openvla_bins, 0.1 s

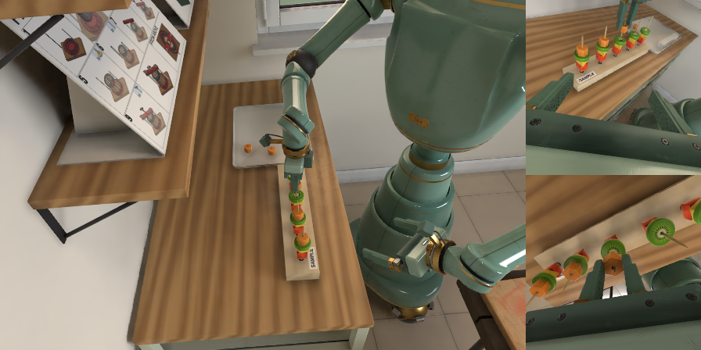R 92 22 1073, 6 69 72, 18 -72 67, 27. L 279 144 874, -58 -13 81, 73 -52 44, 110. Camera 1719, -6 -69 -72

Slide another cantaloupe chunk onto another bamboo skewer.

128 130 129 128 128 128 59 128 128 128 128 128 128 255
